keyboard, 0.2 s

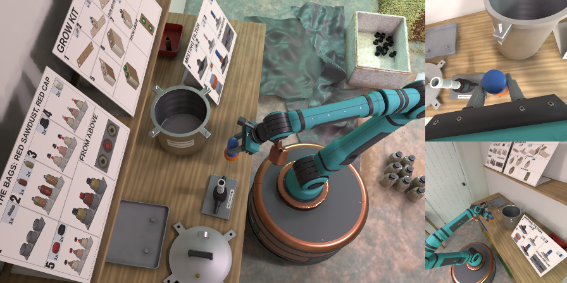R 105 1371 673, -63 78 5, 8 0 100, 41. Base. Camera 1546, 2 89 45, 100 -2 0

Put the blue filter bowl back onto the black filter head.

> a7 r42 s24 q4 x11
